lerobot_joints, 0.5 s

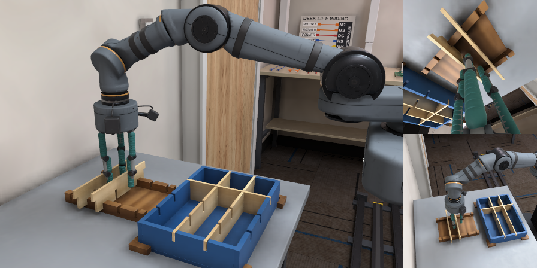R joints -23 13 66 50 -21 75 -101, 698 149 49, 0 0 -100, 100 0 0, 42. Torso joints 714. Base. Camera 172 799 447, 40 -86 -32, -90 -43 0
{"j1.pos": -23.1, "j2.pos": 13.0, "j3.pos": 66.1, "j4.pos": 50.2, "j5.pos": -21.1, "j6.pos": 75.1, "j7.pos": -100.8, "grip.pos": 33, "t1.pos": 714.2, "forward.pos": 0.0, "left.pos": 0.0, "turn_left.pos": 0.0}

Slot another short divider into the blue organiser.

{"j1.pos": -23.1, "j2.pos": 13.1, "j3.pos": 66.1, "j4.pos": 50.4, "j5.pos": -21.0, "j6.pos": 74.8, "j7.pos": -100.9, "grip.pos": 1, "t1.pos": 714.2, "forward.pos": 0.0, "left.pos": -0.1, "turn_left.pos": 0.0}
